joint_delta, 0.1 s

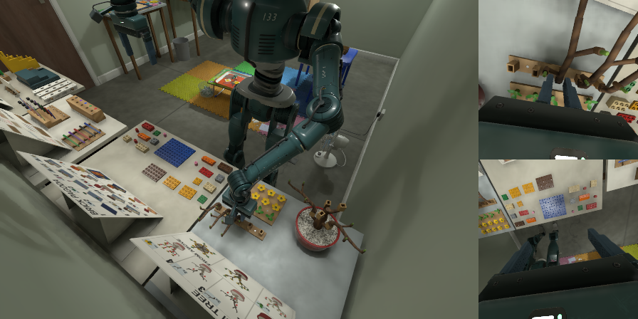R joints -24 138 32 108 -49 77 -143, 408 -266 455, 0 0 -100, 0 -100 0, 110. L joints 74 27 -111 59 92 -58 34, 542 229 56, 0 0 -100, 0 -100 0, 20. Torso joints 493. Base. Camera 839 421 779, -54 -36 -76, -56 83 1

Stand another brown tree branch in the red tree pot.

L489494502486498507495500 B500500500
